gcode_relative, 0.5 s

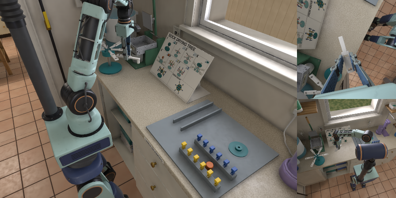R 380 308 252, 0 0 -100, -78 -63 0, 24. Base. Camera -55 -664 793, 39 67 -63, 86 -51 0

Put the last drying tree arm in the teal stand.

G91 G1 X-16.4 Y50.5 Z-0.2 A-0.1 B-0.2 C20.8 S0.0
